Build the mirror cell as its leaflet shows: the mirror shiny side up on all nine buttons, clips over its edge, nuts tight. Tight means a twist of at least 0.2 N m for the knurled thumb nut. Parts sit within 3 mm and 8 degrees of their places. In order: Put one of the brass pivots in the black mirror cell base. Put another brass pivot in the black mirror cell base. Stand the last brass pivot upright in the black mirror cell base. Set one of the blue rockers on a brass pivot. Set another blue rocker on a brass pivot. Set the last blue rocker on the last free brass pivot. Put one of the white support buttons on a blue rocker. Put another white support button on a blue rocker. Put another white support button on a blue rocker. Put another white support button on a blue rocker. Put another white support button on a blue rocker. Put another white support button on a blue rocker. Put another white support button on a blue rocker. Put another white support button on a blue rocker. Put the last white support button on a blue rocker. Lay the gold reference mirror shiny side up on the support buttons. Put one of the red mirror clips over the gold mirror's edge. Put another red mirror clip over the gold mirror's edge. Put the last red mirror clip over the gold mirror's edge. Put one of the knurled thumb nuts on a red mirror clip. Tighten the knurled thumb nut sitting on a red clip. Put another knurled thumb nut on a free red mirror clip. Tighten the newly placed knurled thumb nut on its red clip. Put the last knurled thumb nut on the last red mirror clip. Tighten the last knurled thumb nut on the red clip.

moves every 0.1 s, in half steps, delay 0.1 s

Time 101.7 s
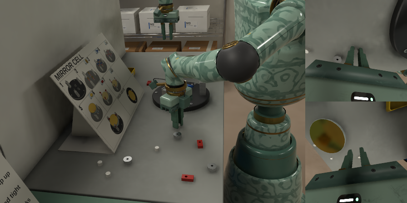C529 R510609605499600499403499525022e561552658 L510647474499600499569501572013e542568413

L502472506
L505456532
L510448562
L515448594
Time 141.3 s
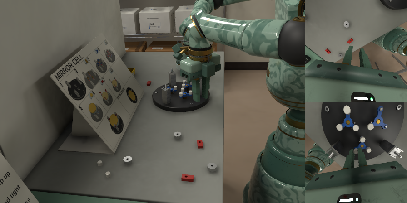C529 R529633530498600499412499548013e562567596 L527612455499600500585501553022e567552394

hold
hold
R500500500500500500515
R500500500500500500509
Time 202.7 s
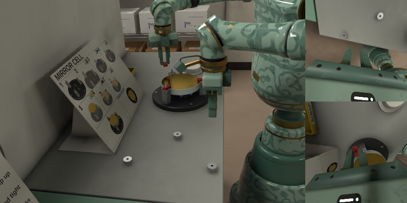C529 R505616551500600502597500524016e541567614 L531611432500600499521501598024e586550383

R529502479499484498500
R511516491500494500500
R503514497500498500500
hold
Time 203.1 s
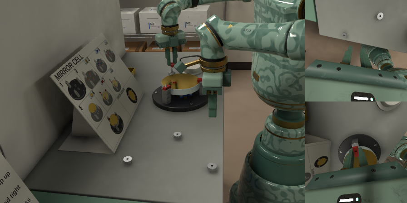C529 R510617547501600502594499534016e540567612 L531611432500600499521501598024e586550383

hold
hold
R500502500
R500506500
R500508497
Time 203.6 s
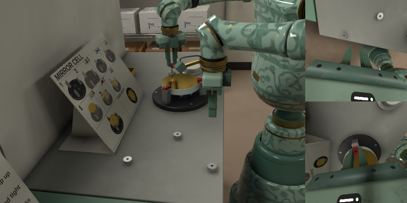C529 R510618547501600502594499534016e540567612 L531611432500600499521501598024e586550383

R502508496
R500510497
R500512500
R500512500
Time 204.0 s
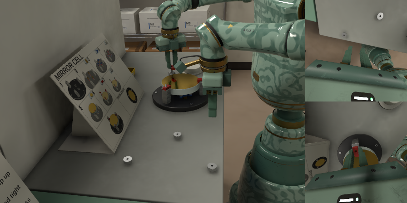C529 R510620547500600502594499534016e540568611 L531611432500600499521501598024e586550383

R500510500
R499510498
R500512500
R500512500
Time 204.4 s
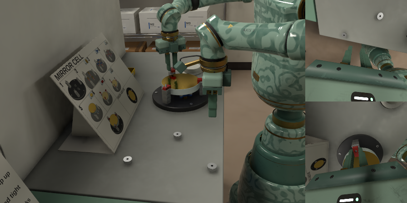C529 R510622547501600502594499534016e540570611 L531611432500600499521501598024e586550383

R500510500
R502510499
R502510499
R503512500
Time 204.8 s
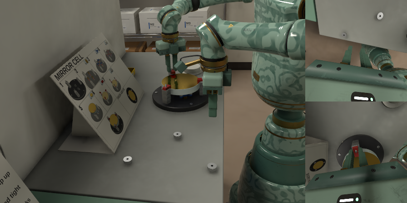C529 R510623547500600502594499534016e540571611 L531611432499600499521501598024e586550383

hold
R500500500
hold
R499500498500500500500
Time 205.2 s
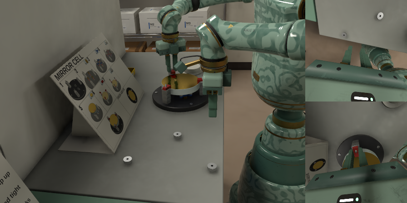C529 R510624547501600502594499534016e540571611 L531611432500600499521501598024e586550383

hold
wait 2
R502500499
hold
R503500500
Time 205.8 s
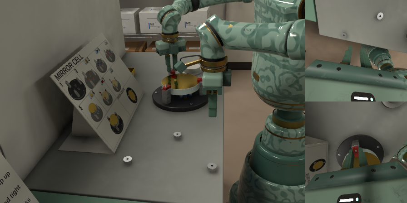C529 R510624547500600502594499534016e540571611 L531611432499600499521501598024e586550383

R504500499
R506502501
R506502501
hold
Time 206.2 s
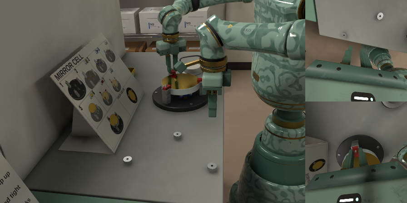C529 R510624547500600502594500534016e540571611 L531611432500600499521501598024e586550383

R503502500
R502504499
R502504499
R500504500
hold
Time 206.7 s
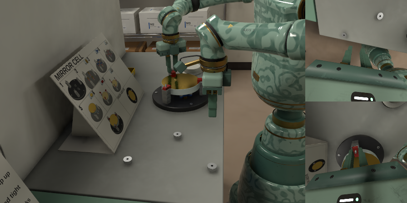C529 R510624547500600502594499534016e540571611 L531611432500600499521501598024e586550383

hold
hold
R500500500
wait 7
R500500500500500500515
R500500500500500500509
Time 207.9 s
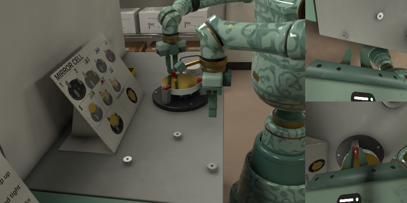C529 R510624547500600502594499534016e540571611 L531611432500600499521501598024e586550383

hold
hold
R503496500 L500500503500500500505
R502488499 L494506508
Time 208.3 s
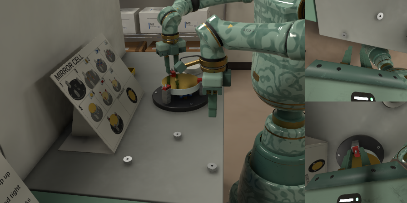C529 R510625547500600502594499534025e540571611 L531611432500600499521501598024e586550383

R501474502 L484514518
R504456515 L468528534
R512442537 L454540551500500500506
R520444572 L440554565
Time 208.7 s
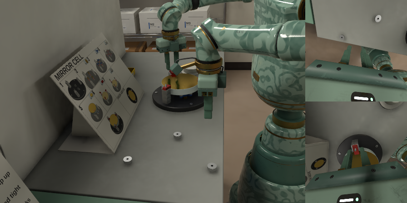C529 R510619548500600502594499534025e541568612 L527614436500600499521501598029e580550386

R526456601 L431562577501500502507
R533474615 L433558576
R537486620 L439552568
R538494619 L457546548500500503500
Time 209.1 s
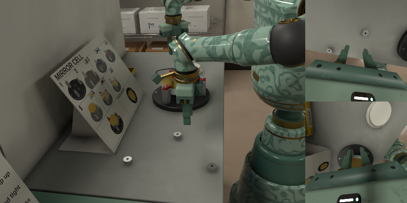C529 R515610566500600502594500534025e551562628 L514626450500600499521501598042e562554398

R536494613 L476544530
R531494601 L490536516
R525494583 L497528505
R517496558499500498500 L500514500
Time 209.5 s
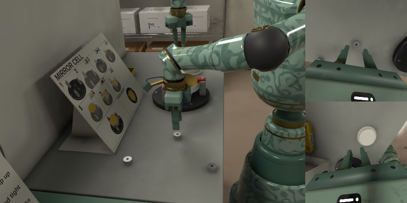C529 R522609589500600501594500534025e569560644 L508636458500600498521502598042e554559406

R511498535
R506500516
hold
hold
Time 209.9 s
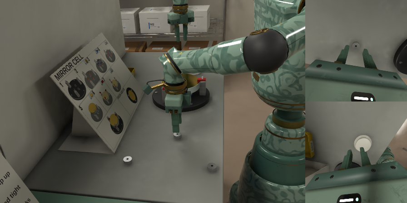C529 R525608598500600500594500534025e577559648 L508638458499600499521501598042e554560406

L500500500
L502508499
L502518499
L499530498
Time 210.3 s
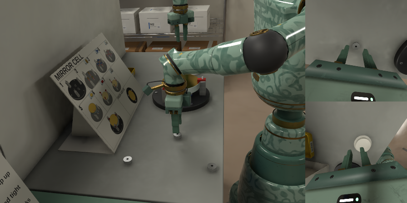C529 R525609598500600501594499534025e577559648 L508639458499600499521501598042e554561406

L497534500
L498530501
L498520501
L501510502
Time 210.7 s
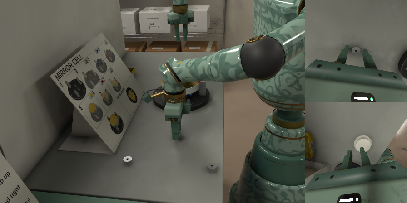C529 R525609598500600501594499534025e577559648 L507645458500600499521501598042e554564407

hold
L502500499
hold
L502500499500500500460
L500500500500500500460
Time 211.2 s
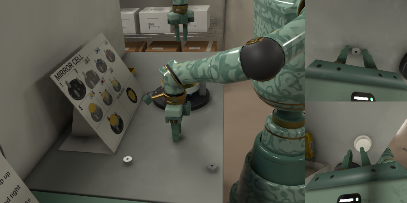C529 R525609598500600501594499534025e577559648 L507646458499600499521501598042e554565407

L500500500500500500469
hold
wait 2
L501488502
L501474504500498500500
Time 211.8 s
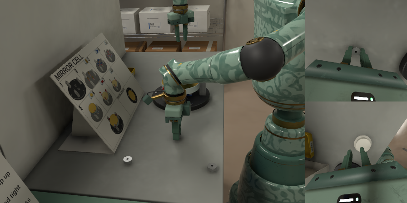C529 R525609598500600501594499534025e577559648 L507646458499600499521501598024e554565407

L498458520500486500500
L496448539500472500500
L494446562500456500500
L494448580500444500500
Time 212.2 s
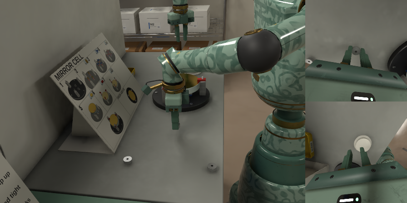C529 R525608598500600501594499534025e577559648 L506637463499600499507501600024e552561409

L490454586500438500500
L490454586500436500500e463452569
L493454586502436499500
L494454588500436500500
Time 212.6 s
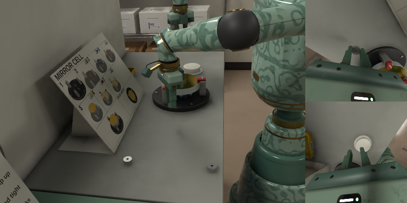C529 R525609598500600501594499534025e577559648 L504628480500600498463502593024e544552421

L493454589501436502500
L490456586501438502500
L491462580501442502500
L493470570500448500500
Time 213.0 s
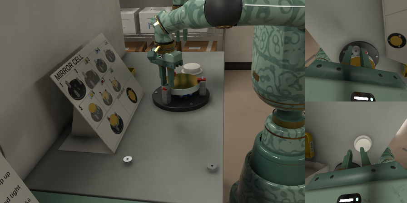C529 R525609598501600501594499534025e577559648 L503618498501600498426502567024e539543437

L495488553500460500500
L498506535501474502500
L498518517501488502500
L501520504
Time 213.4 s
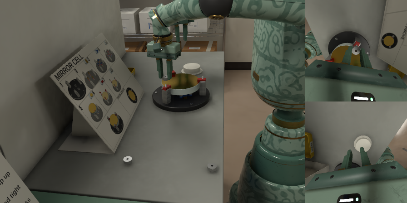C529 R525609598500600501594499534025e577559648 L502617508501600499411501545024e538540449

L503514500
hold
hold
hold
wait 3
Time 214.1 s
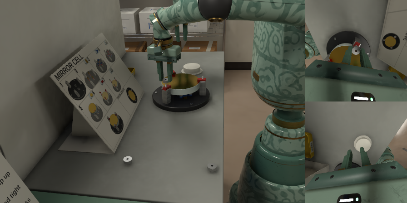C529 R525609598500600501594499534025e577559648 L502620508501600499411501545024e538542450

hold
L499500498
L498502494
L498504494
L500508497
L500510500
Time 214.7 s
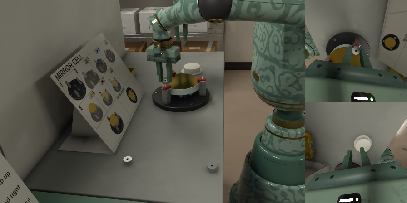C529 R525609598500600501594499534025e577559648 L502621507501600499411501545024e537543449

L500510500
L500510500
L499512498
L499510498
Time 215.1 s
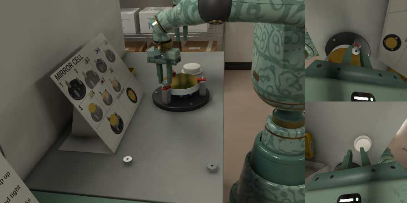C529 R525609598500600501594499534025e577559648 L502622508501600499411501545024e537544450

hold
hold
hold
L497504497500544500500
L496506498500588500500
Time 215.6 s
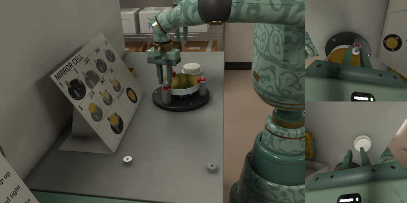C529 R525609598500600501594499534025e577559648 L502623508501600499411501545024e537544450

L496504498500608500500
L494504499500610500500
L494504499500612500500
L496504501501612502500
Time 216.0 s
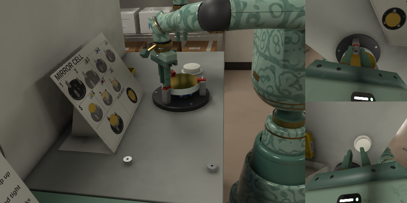C529 R525608598500600501594499534025e577559648 L501623509501600499460502592024e537550448

L496504501501610502500
L496504501501610502500
L498504501501610502500
L498504501500610503500
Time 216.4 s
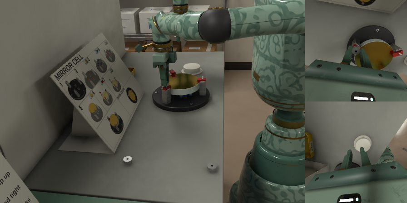C529 R525608598500600501594499534025e577559648 L501623510500600499538501592024e537557447

L498504501498610501500
L498504501500612500500
L500504500500612500500
L500504500501610502500
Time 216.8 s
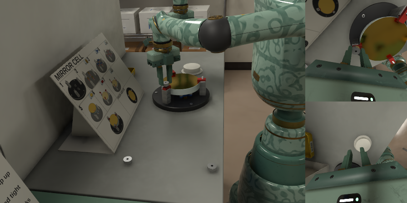C529 R525608598500600501594499534025e577559648 L503623511499600499593501537024e537562446

L500504500500610500500
L500504500500610500500
L500506500500610500500
L502506499500612500500
